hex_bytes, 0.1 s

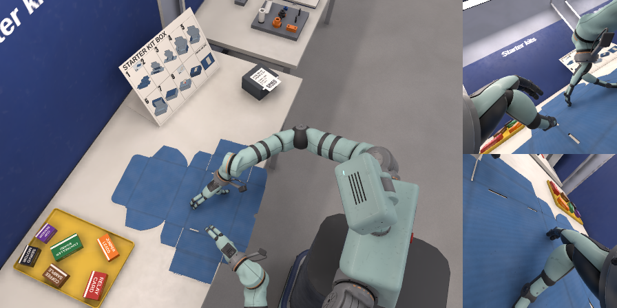R -72 1339 596, -2 100 0, -89 -2 -46, 81, tips 13 -31 89, 18 110 90, 3 111 91. L -48 1256 437, -42 66 63, 59 72 -36, 50, tips 13 -9 104, 18 -70 105, 4 -71 105. Base. Camera 2137, 0 86 51, 100 0 0

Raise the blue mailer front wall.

8008008008008008000008008008008008008008008008008AC8A27E382D7C0888617800800800800800800800800800800800800
